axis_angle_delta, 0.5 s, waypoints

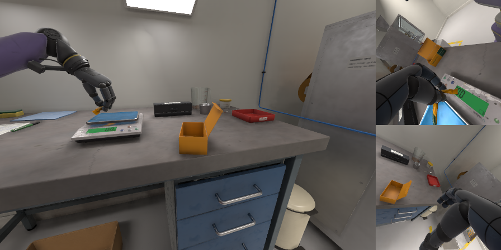R 445 11 318, 0 0 -100, 100 0 0, 83, tips 17 -11 104, 26 92 107, 7 92 107. L 487 493 113, 20 8 -98, -39 92 -1, 0, tips 17 -32 107, 26 -46 108, 7 -46 108. Camera 247 47 190, 83 47 -32, 49 -87 0

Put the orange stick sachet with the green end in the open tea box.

right position: 0.0 0.0 0.0; rotation: 0.73 -0.68 0.02 0.1
left position: 0.8 -2.5 0.2; rotation: -0.30 0.94 -0.16 3.2; thumb: 0.1 -1.1 -0.3; index: 0.0 0.7 -0.3; middle: 0.0 0.5 -0.2
